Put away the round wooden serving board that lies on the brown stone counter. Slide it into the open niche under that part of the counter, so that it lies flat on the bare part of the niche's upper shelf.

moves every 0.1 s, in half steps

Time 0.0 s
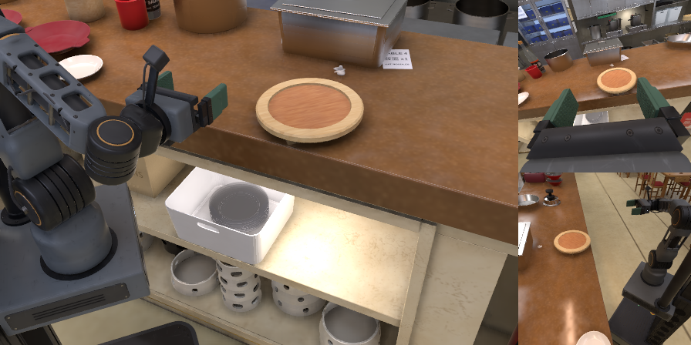C541 R469608430547507588588499453094e382582438

hold
R504500501501500504500
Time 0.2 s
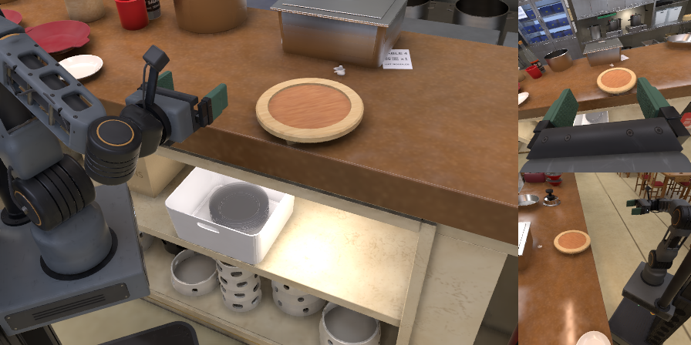C541 R469608430547507588588499453094e382582438

R510502502502498509500
R519504506502496517500
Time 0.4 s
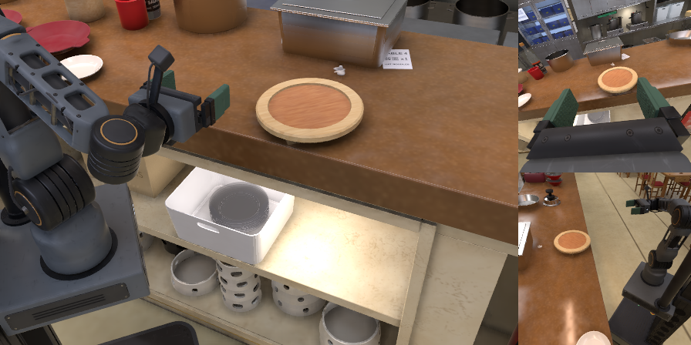C541 R470608431546508589589503454094e383582437

R531504509505494526500
R537504510507492534500
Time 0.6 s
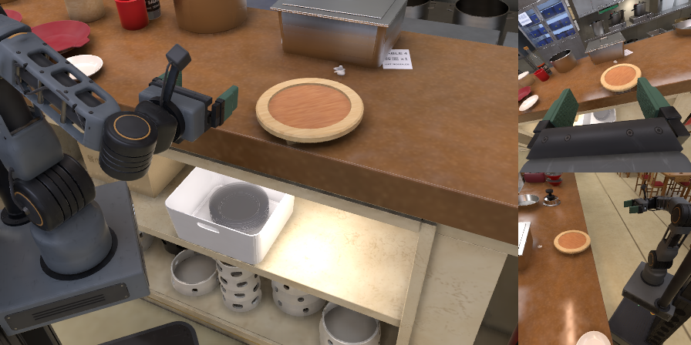C541 R473608431543510589589510456094e385581435

R539506511508492537500
R539506511508492537500
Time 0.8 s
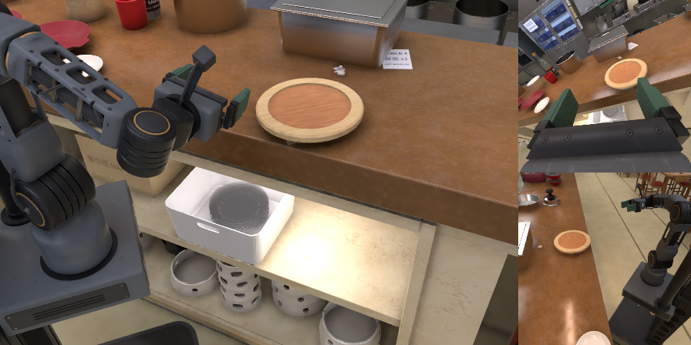C541 R477609433539514591588523459094e389581432

R541506511506494536500
R542508513506494536500
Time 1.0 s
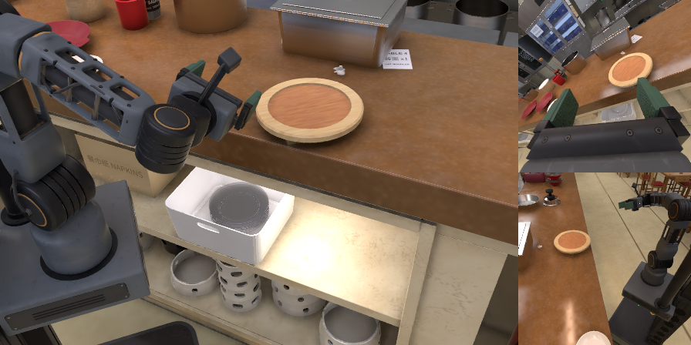C541 R482610434533517593584539462094e393581429

R542508513508494537500
R542508515508494537500
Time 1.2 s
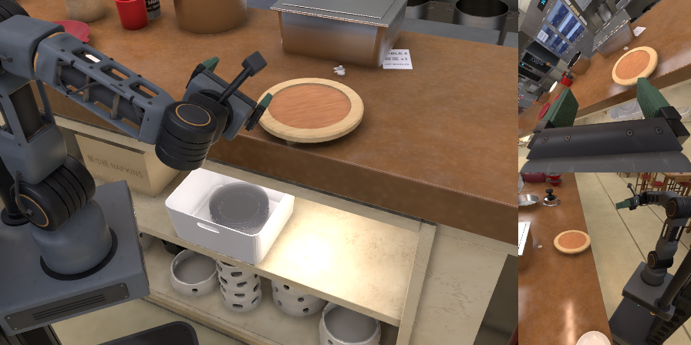C541 R486611436529519594579551466094e397581427

R542508515506494536472
R541508517506494536500
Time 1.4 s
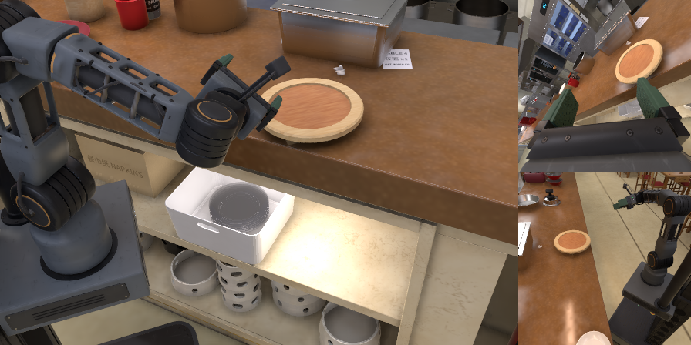C541 R491611438524520595572562469094e402581424

R541508517508494537500
R541508517508494537500
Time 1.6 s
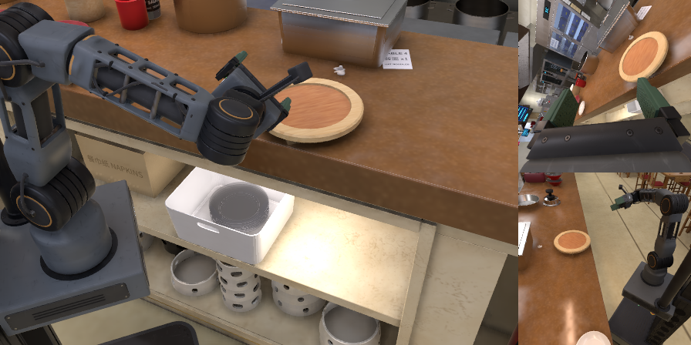C541 R494612439520520596566570471094e408582422

R541508517506494536500
R541510519506494536500
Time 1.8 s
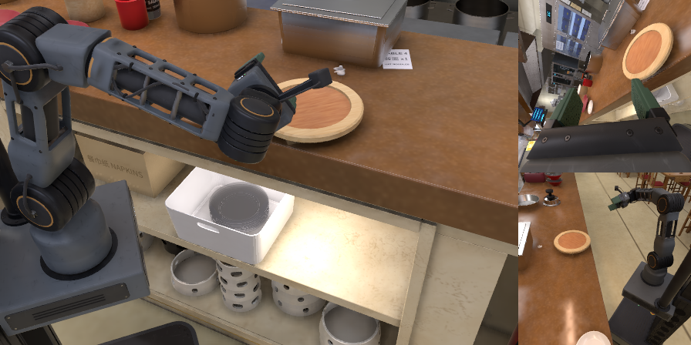C541 R499613442513521597554580475074e413583421

R540512521506494538500
R539514525506494538500
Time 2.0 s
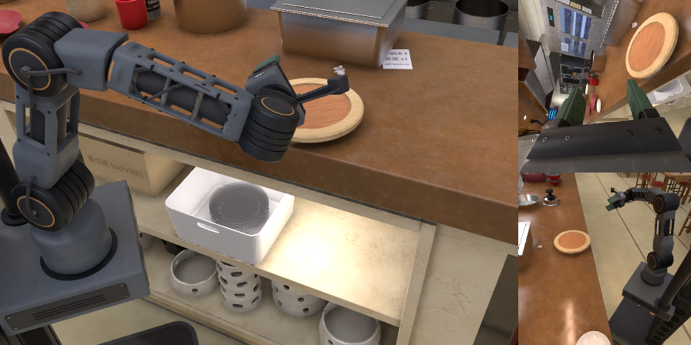C541 R502614443509520597546586478066e419585420

R539516525504494538500
R542522530504494536500
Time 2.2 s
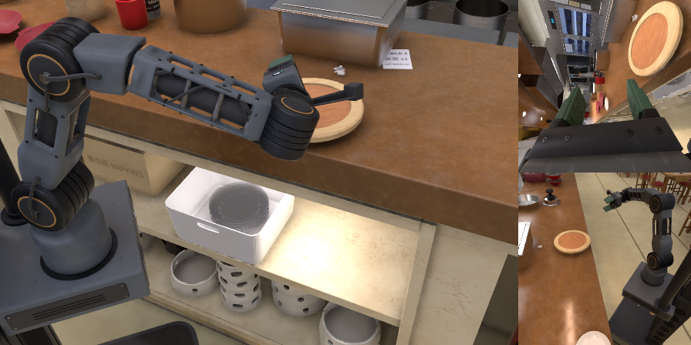C541 R508616447503520598531593480066e425587419

R547528537506494536500
R551538546506494536500
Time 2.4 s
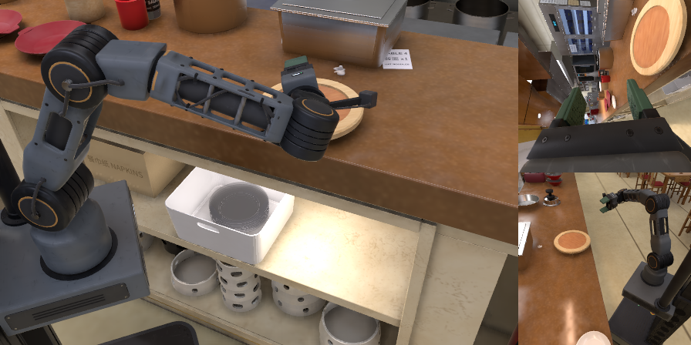C541 R513620451498518598518597483066e431590419

R553548555507494534500
R546546551506496528500
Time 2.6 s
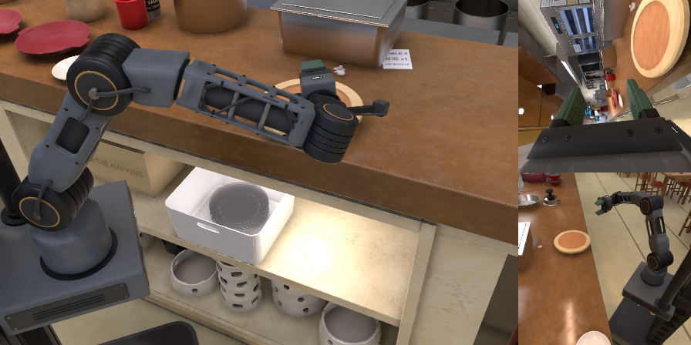C541 R518625457493516599507599485066e439595420

R532536538506498518500
R516520520504500509500
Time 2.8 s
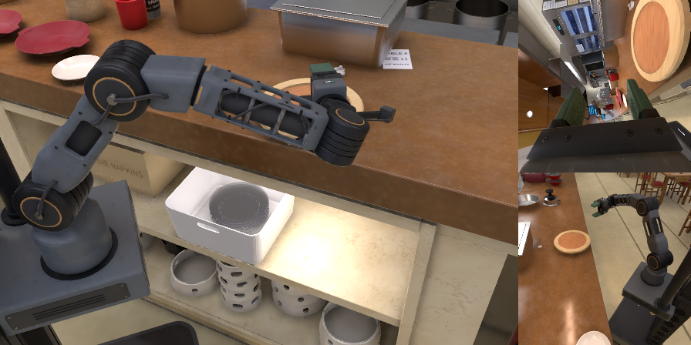C541 R521628460492514599502599486066e443598421

hold
hold
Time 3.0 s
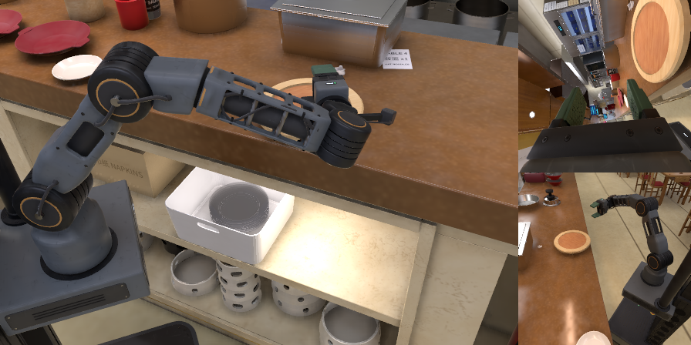C541 R521629461492513599501599487066e444599421

hold
R500502500
R500508500e500508500
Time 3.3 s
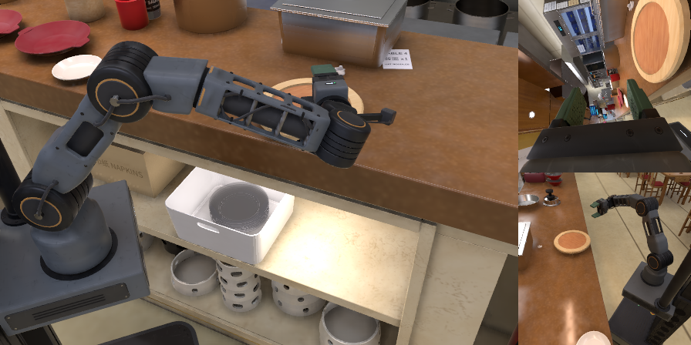C541 R521629461492513599501599487066e444599421

R500520500e500522500
R500534500e500536500
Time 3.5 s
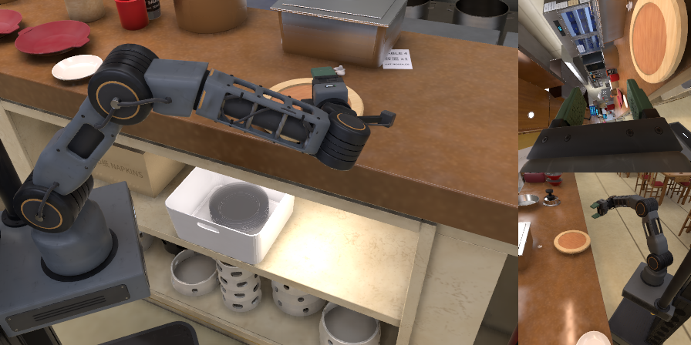C541 R521630461492513599501599487066e444601421

R500546500e500544500
R500556500e502548500
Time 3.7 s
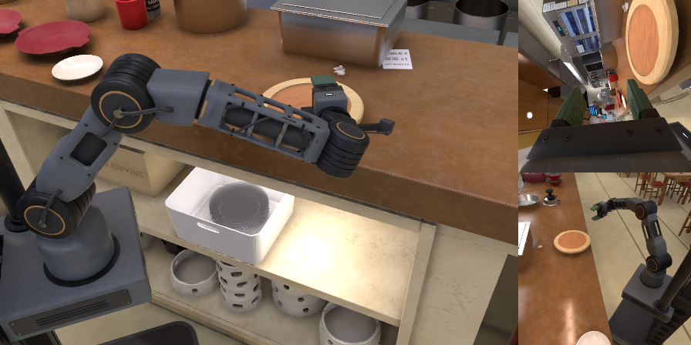C541 R521635461492513599501599487066e444605421

R500554500e502548500
R500550500e502546500
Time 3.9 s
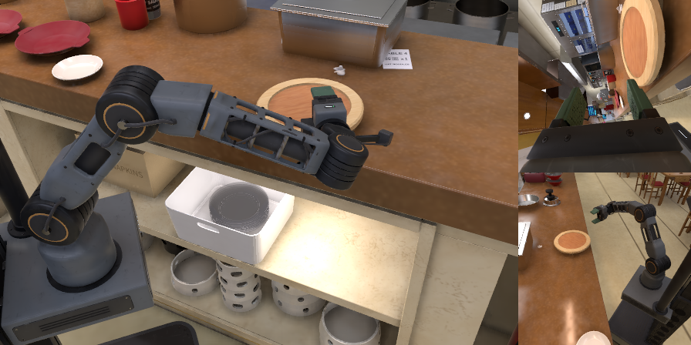C541 R521641461492513599501599487066e445610421

R500546500e500544500
R500544500e500544500
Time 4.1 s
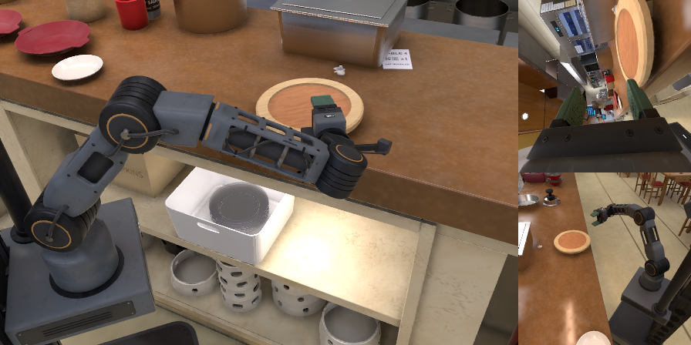C541 R521646461492513599501599487066e445615421

R500542500e500544500
R500542500e500544500
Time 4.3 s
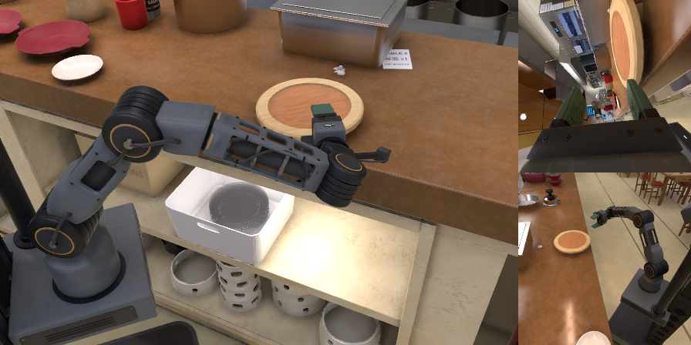C541 R521651461492513599501599487066e445620421

R500542500e500542500
R500542500e500542500
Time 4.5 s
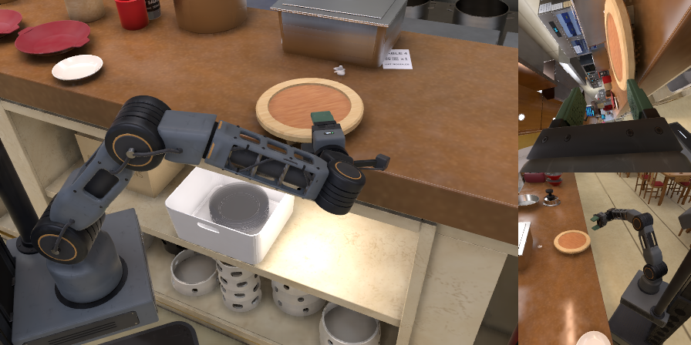C541 R521654461492513599501599487066e445624421

R500540500e500542500
R500538500e498542500
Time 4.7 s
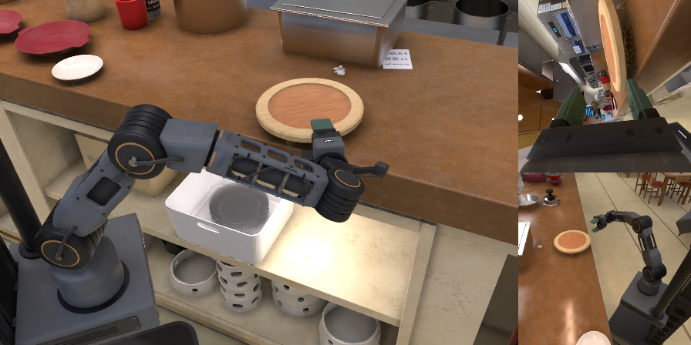C541 R521660461492513599501599487066e445628421

R500530500e496540501
R500516500e498526500
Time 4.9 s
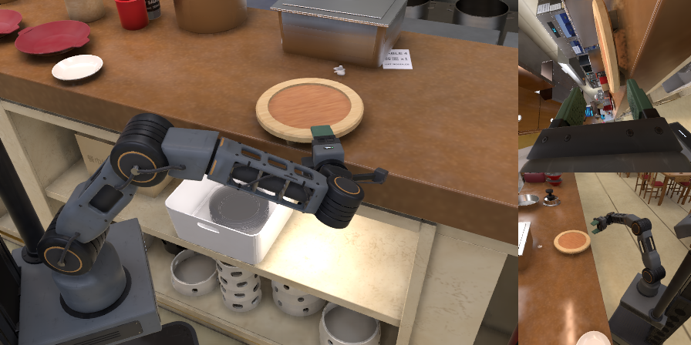C541 R521663461492513599501599487066e444633421

hold
hold
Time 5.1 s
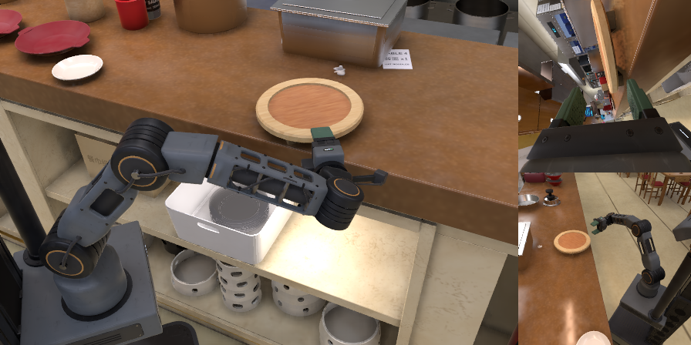C541 R521664461492513599501599487066e444634421

hold
hold
hold
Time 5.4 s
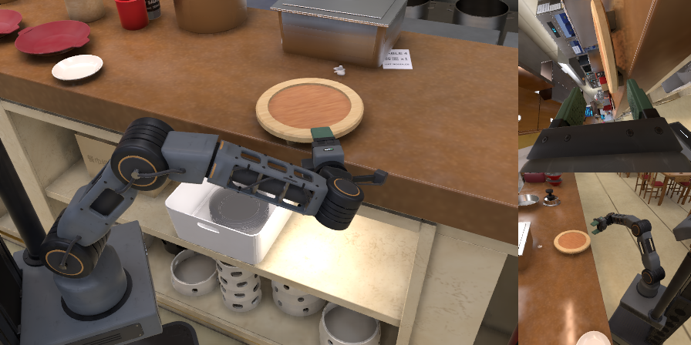C541 R521664461492513599501599487066e444634421

R498502508
R498502518
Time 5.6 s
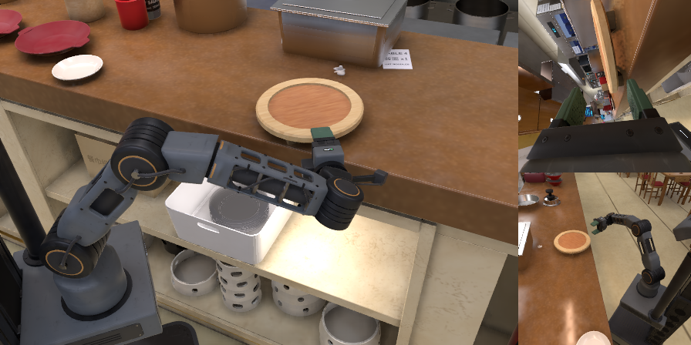C541 R521664461492513599501599487066e444634422

R498502536
R497504551
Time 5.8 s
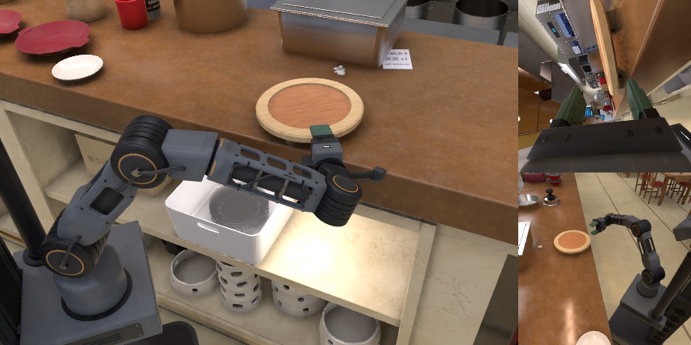C541 R521664465492513599501599487066e444633423

R495506560
R495506560
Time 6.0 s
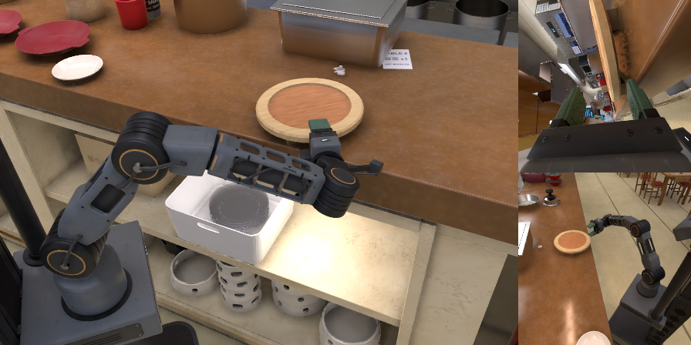C541 R520665471492513599501599487066e444633425

R496504554
R498504547
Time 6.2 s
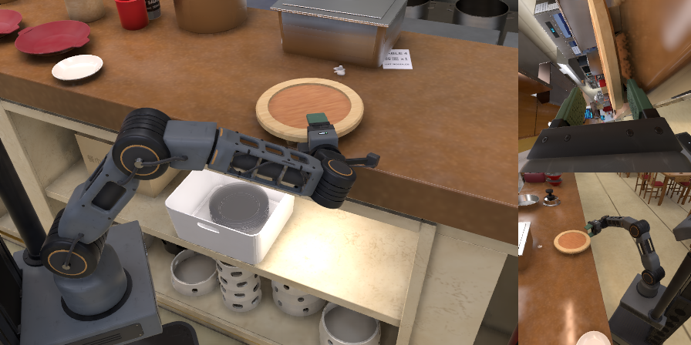C541 R520665477492513599501599487066e443633427

R497502540
R498504536
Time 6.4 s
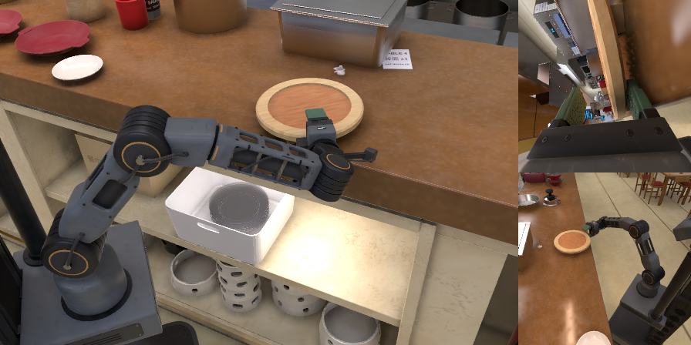C541 R520665481492513599501599487066e443632429

R498502528
R497502522
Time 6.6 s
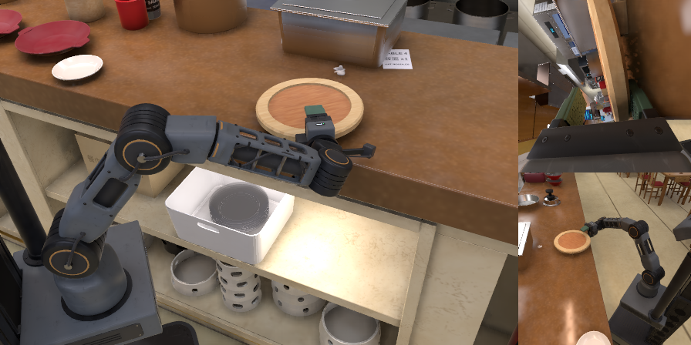C541 R519666484492513599501599487066e443632430

hold
R499500504
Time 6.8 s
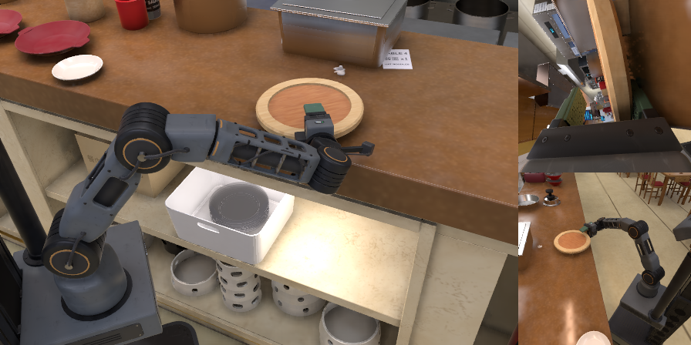C541 R519666486492513599501599487066e443632431

hold
R500500500500500500460
R500500500500500500460
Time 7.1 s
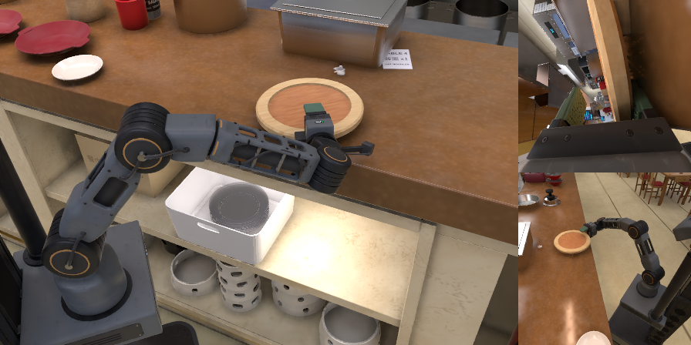C541 R519666486492513599501599487066e443632431

R500500500500500500460
R500500500500500500460
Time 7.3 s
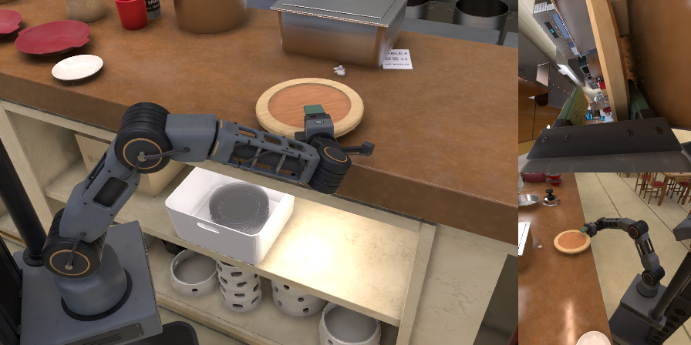C541 R519666486492513599501599487055e443632431

R500498500500500500460
R500498500500500500460
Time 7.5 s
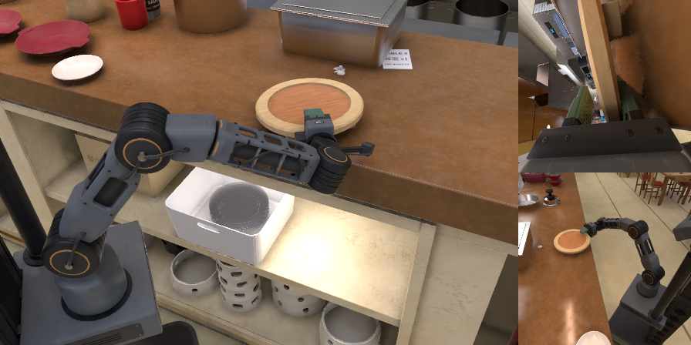C541 R519666486492513599501599487037e443632431

R500500500500500500463
R500500500
